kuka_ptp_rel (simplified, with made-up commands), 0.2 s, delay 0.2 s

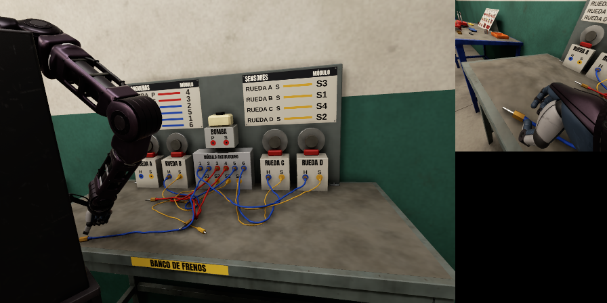R joints -58 20 -7 108 -60 -12 118, 140 -192 40, 24 39 -89, 86 -51 1, 13, tips 14 21 90, 14 58 91, 5 37 62, -8 34 55, -18 33 50. Torso joints 936. Base. Camera -701 -34 423, 72 -66 -22, -68 -73 -7

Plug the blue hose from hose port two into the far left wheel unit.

PTP_REL {A1 0.54, A2 -0.41, A3 0.14, A4 -0.80, A5 -0.26, A6 0.48, A7 0.03}
GRIP(13.1)
